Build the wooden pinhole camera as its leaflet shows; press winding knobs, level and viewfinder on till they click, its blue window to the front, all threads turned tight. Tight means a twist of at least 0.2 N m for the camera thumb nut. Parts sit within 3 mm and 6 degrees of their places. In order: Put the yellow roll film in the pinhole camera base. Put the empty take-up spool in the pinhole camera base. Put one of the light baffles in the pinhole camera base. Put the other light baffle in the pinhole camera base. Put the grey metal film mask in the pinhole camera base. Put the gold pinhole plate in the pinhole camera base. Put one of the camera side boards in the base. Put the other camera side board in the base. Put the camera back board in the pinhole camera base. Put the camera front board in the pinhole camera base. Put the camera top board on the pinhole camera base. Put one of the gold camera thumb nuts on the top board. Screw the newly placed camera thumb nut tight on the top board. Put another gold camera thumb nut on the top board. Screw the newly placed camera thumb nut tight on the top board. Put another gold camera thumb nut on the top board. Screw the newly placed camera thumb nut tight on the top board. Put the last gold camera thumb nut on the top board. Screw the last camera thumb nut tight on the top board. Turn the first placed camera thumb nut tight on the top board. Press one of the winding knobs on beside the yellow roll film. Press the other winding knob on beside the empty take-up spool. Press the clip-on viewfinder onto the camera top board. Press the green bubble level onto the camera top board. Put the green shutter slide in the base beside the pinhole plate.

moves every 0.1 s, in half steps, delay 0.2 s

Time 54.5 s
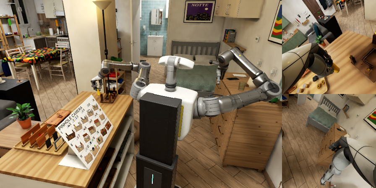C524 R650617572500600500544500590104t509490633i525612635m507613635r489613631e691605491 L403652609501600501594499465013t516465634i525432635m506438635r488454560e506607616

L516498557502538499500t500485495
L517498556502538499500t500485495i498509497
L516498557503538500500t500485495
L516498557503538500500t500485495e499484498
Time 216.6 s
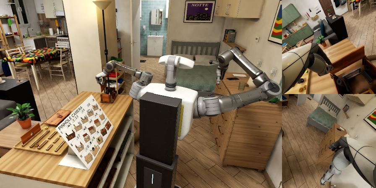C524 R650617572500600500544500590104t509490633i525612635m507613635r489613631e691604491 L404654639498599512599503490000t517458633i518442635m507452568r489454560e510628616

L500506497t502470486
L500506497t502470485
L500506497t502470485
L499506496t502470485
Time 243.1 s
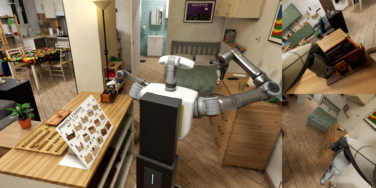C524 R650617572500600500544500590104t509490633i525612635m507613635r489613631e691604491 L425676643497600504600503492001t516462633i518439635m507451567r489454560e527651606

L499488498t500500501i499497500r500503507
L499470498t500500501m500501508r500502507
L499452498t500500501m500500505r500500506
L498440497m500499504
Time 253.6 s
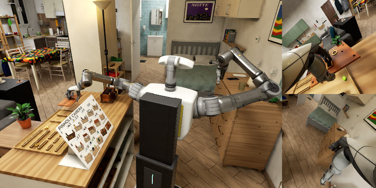C524 R649617572500600500544500590104t509490633i525612635m507613635r489613631e691605491 L360660578478597503596522483049t513484634i525419636m507419635r489453560e463641610

L577498585500498497500t500480497
L574496585t500480497
L574496585500498500500t500480497
L574498585500498500500t500480497
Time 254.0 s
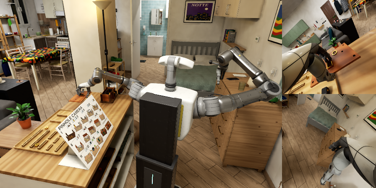C524 R650617572500600500544500590104t509490633i525612635m507613635r489613631e691605491 L376660596478598503596522484049t513484634i525419636m507419635r489453560e485643614

L575498587500498500500t500480497
L575498587500498500500t499480497
L574498585t499480497
L574498585500498500500t499480497
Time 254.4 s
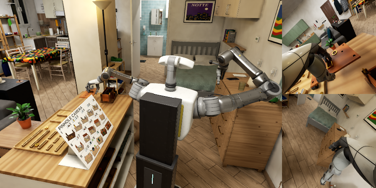C524 R650617572500600500544500590104t509490633i525612635m507613635r489613631e691604491 L391660614478598503597522486049t513484634i525419636m507419635r489453560e504645613

L574498585t499480497
L574498585500498500500t499480497
L574498585t499480497
L570500580500498500500t499480497e539502485
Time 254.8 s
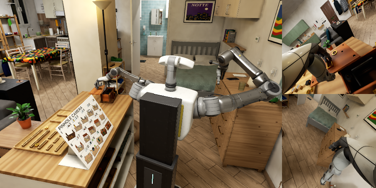C524 R650617572500600500544500590104t509490633i525612635m507613635r489613631e691604491 L406660632478597502597522487049t513484634i525419636m507419635r489453560e519647610

L557506565t499480497
L540512547t499480497
L519518523t499480497
L506518505t499480497
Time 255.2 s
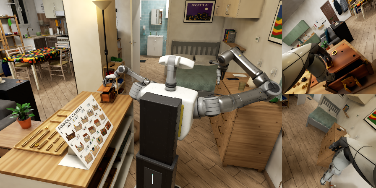C524 R650617572500600500544500590104t509490633i525612635m507613635r489613631e691604491 L421661648478597501597522489049t513484634i525419635m507419635r489453560e527648607

L498512497t499480497
L498502497t499480497
Lt499480497
Lt499480497m500509498
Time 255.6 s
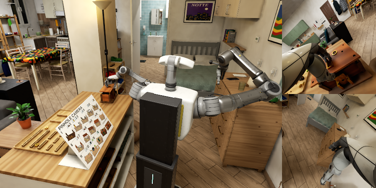C524 R650617572500600500544500590104t509490633i525612635m507613635r489613631e691604491 L423664651478597501597522489049t513484634i525419635m507419635r489453560e528650605

Lt499480497
Lt499480497
Lt499480496
L498498497t499480496
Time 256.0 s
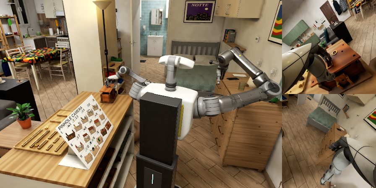C524 R650617572500600500544500590104t509490633i525612635m507613635r489613631e691604491 L423664651478598501597522489048t513483634i526419636m507419636r489453560e528650605

Lt498480496
Lt498480496
Lt498480497
Lt498480497
L499500498t498480497
L498504501497498500500t498480496
L498506501t498480496
L497508500t498480496
L499508498t498480497
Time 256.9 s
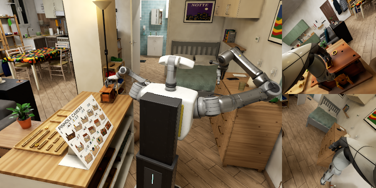C524 R650617571500600500544500590104t509490633i525612635m507613635r489613631e691604491 L423665651478598500597522489048t513483634i526419636m507419636r489453560e527650606

L500508497t498480497
L500508497t498480497
L499508498t498480496
L499508498t498480496
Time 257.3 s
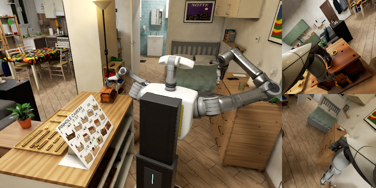C524 R650617572500600500544500590104t509490633i525612635m507613635r489613631e691604491 L423667651478598500597522489048t513483634i526419636m507419636r489453560e527652605

L499508498t498480496
L500508497t498481496
L500508497t498481497
L500508497t498481497
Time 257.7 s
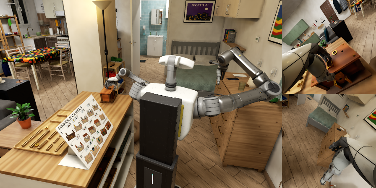C524 R650617572500600500544500590104t509490633i525612635m507613635r489613631e691604491 L423669651478598500597522489048t513483634i526419636m507419636r489453560e527653605

L499508498t498481497
L499506498t498480497
Lt498480497
Lt498480497
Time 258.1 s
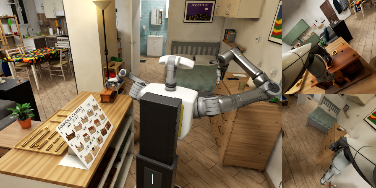C524 R650617572500600500544500590104t509490633i525612635m507613635r489613631e691604491 L423671651478598500597522489049t513484634i526419636m507419636r489453560e527655604

Lt498481497
Lt498480497
Lt499490499i500504499m500505499
Lt500499500i500500501m500501500
Lt500501500i500499500m500499500
hold
Lt500501500i500499500m500499500
Lt500501500i500499500m500499500
Lt499505500i500495500m500494500
Lt499503500m500493500r500502505
L499500498t500501500m499494500
Lt500498500m499499500r500501506
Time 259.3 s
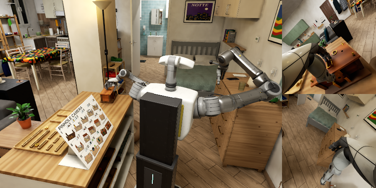C524 R650617571500600500544500590104t509490633i525612635m507613635r489613631e691604491 L423672651478598500597522489056t512487634i526415636m507415635r489453560e527655604

L498482497m500501500r500501506
L498454494
L490438475502492499500m500501500r500501503e497462517
L474446442502482496500e493464517
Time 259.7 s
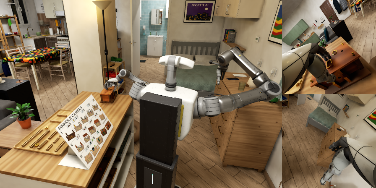C524 R650617572500600500544500590104t509490633i525612635m507613635r489613631e691604491 L423671651478598500597522489060t512487634i526412636m507410636r489455568e527654604

L462466414503474493500
L453484398503468493500r500500501
L452496392504466492500
L452500389503466493500
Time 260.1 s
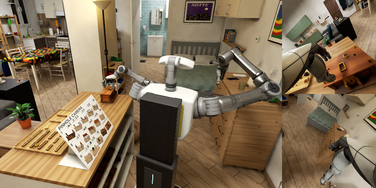C524 R650617571500600500544500590104t509490633i525612635m507613635r489613631e691605491 L419661641480598499598520500059t512487634i526412636m507411636r489456571e525648607

L452500389503466493500e460494513
L452498389503466493500
L452498389501466492500
L452500389501466492500
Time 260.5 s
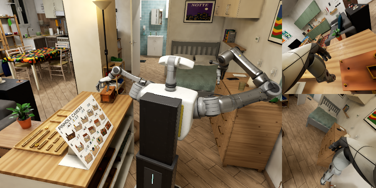C524 R650617572500600500544500590104t509490633i525612635m507613635r489613631e691605491 L409660620485599498596515523059t512487634i526412636m507411636r489456571e518647610

L451500391503466493500
L452498389503466493500
L452498389503466493500e421486509
L454498388503466493500e417482507
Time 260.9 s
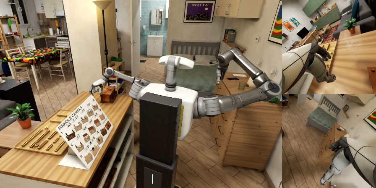C524 R650617572500600500544500590104t509490633i525612635m507613635r489613631e691605491 L400661598492600498589508546059t512487634i526412636m507411636r489456571e505645613

L454504393503468493500
L458514398503468493500
L464532418501474494500
L476554444500482497500
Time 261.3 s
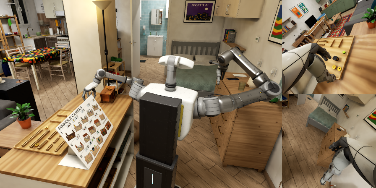C524 R650617571500600500544500590104t509490633i525612635m507613635r489613631e691605491 L390661576497600499576503565059t512487634i526412636m507411636r489456571e487642615

L488568469
L498572487
L502572496
L500568497
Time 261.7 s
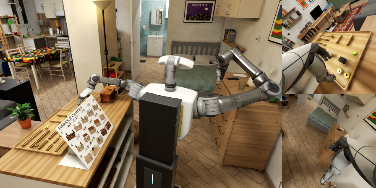C524 R649617571500600500544500590104t509490633i525612635m507613635r489613631e691605491 L385671563500600500566500575059t512487634i526412636m507411636r489456572e477646612

L500552497
L499524498500498500500
hold
hold
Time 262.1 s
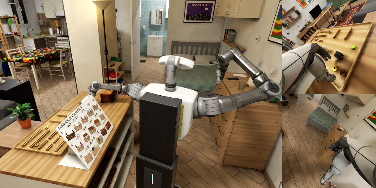C524 R650617572500600500544500590104t509490633i525612635m507613635r489613631e691605491 L385685563500600500566500575059t512487634i526412636m507411636r489456572e480655610

hold
L500498497
hold
hold
L503498498
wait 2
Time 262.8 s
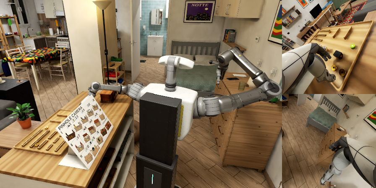C524 R650617572500600500544500590104t509490633i525612635m507613635r489613631e691605491 L385685563500600500565500576059t512487634i526412636m507411636r489456572e480655610

hold
L498514497t500499500i500502500m500502500
L496530498t501495500i500505500m500506500
L497536500500502500500t501492500i500508500m500509500
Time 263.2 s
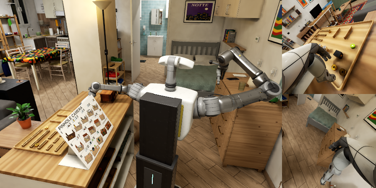C524 R650617572500600500544500590104t509490633i525612635m507613635r489613631e691605491 L385686563500600500565500576059t512487634i526412636m507411636r489456572e481655610

L499532498t502490500i500510500m500510500
L500520497t502491500i500506500m500505500
Lt501497500i500505500m500505500
Lt500497500
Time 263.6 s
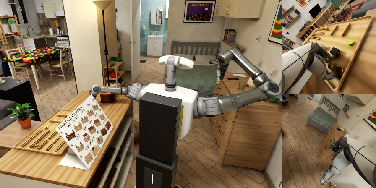C524 R650617572500600500544500590104t509490633i525612635m507613635r489613631e691605491 L385693563500600500566500575040t514478634i526422636m507422636r489456572e481659608

Li500504499m500502499
Lt500499500i500503500m500502500
Lt500497500i500505500m500505500
Lt501495500i500505500
Li500506500m500505500
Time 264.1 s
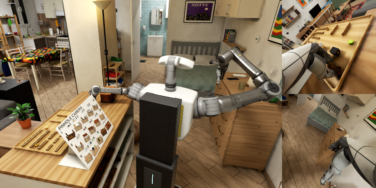C524 R650617572500600500544500590104t509490633i525612635m507613635r489613631e691605491 L385693563500600500566500575031t515474634i526427635m507426635r489456572e482659608

Lt501495500i500506500m500505500
Lt501496500i500506500m500505500
Lt500501500i500501500m500505500
Lt500496499i499503499m500502499
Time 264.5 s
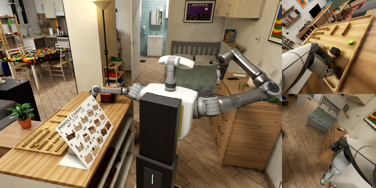C524 R650617572500600500544500590104t509490633i525612635m507613635r489613631e691605491 L385693563500600500566500575020t515469634i526433636m507432636r489456572e482659608

Lt501488497i499506498m500504498r500500497
Lt501485496i499506498m500504497
L499496498t501487497r500500497
L499478498t501487497i498507498m500506498r500500497
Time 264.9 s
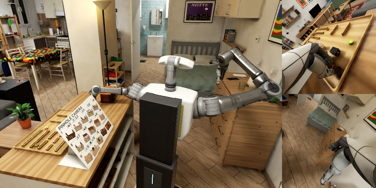C524 R650617572500600500544500590104t509490633i525612635m507613635r489613631e691605491 L385693563500600500566500575018t515469634i526435636m507434635r489456571e482659608

L500454497t501487497r500500497
L500428497t501487497i498508498m500507498r500500497
L500410497t501486496r500500497
L500400497t501486496i499508497r500499497
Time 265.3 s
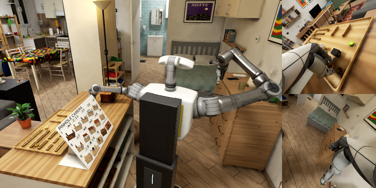C524 R650617572500600500544500590104t509490633i525612635m507613635r489613631e691605491 L385689563500600500566500575017t516467634i526435636m507434636r489456566e481657609

L500400497t501484495i499509497m499507497r500499497
L500412497t502482494m499508496
L499428496t501482494r500499498e491452511
L499458496t501483495i498509497e495468506
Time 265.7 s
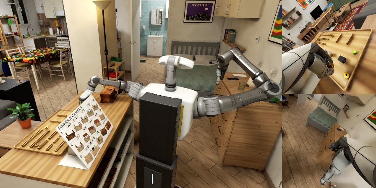C524 R650617572500600500544500590104t509490633i525612635m507613635r489613631e691605491 L385670563500600500566500575016t516467634i526436636m507434636r489455562e477647612

L500484497t501483495r499499499
Lt501483495r499499499
Lt501483495
L501498502t501483495
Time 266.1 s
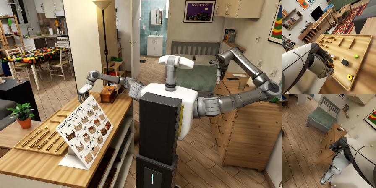C524 R650617572500600500544500590104t509490633i525612635m507613635r489613631e691604491 L385660563500600500566500575016t516467634i526436636m506434635r489454561e475640613

L515498521t501483495
L529498545500502500500t501483495
L544498570t501483495
L551498584502504499500t501483495
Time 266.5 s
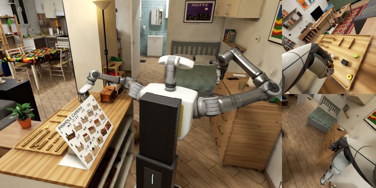C524 R649617572500600500544500590104t509490633i525612635m507613635r489613631e691604491 L386660565500600500566500575016t516467634i526436636m506434635r488454560e477640614

L555498589502504499500t501483495
L555498589502504499500t501483495
L553498590500504500500t501483495
L553498590502504499500t501483495
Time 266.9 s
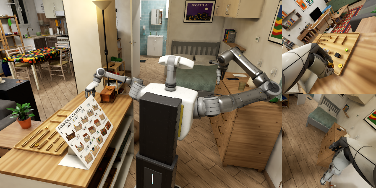C524 R650617572500600500544500590104t509490633i525612635m507613635r489613631e691604491 L396660581500600500568500574016t516467634i526436636m506434635r488454560e491642615

L553498590502504499500t501483495
L554498592502504499500t501483495e558490496
L556498590t501483495e555486495
L555498589502504499500t501483495
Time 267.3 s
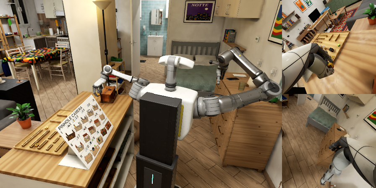C524 R650617572500600500544500590104t509490633i525612635m507613635r489613631e691604491 L407660600500600500570500572016t516467634i526436636m506434635r488454560e504643614

L552498588502504499500t501483495
L548500583502504499500t501483495
L537508564502504499500t501483495m500508497
L524516542t501483495
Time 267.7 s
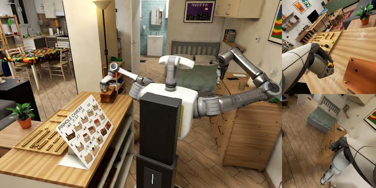C524 R650617572500600500544500590104t509490633i525612635m507613635r489613631e691604491 L418660619500600500571500570016t516467634i526436636m506434635r488454560e514641613

L511520519t501483495
L503518505t501483495
L499510498t501483495
Lt501483495
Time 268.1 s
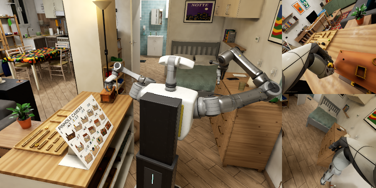C524 R650617572500600500544500590104t509490633i525612635m507613635r489613631e691604491 L424663629500600500573500569016t516467634i526436636m507434635r488454560e517642612

Lt501483495
Lt501483495
L499498496t501483495
L499502496t500483495
L499506496499500498500t500483495
L500508497t500483495
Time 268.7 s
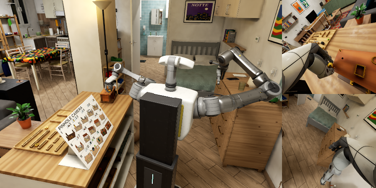C524 R650617572500600500544500590104t509490633i525612635m507613635r489613631e691604491 L424665629500600500573500569016t516467634i526436636m507434635r488454560e517642612

L499508498t500483495
L499506498t500483495
L498504497t500483495
L500504497t500483495i498510497
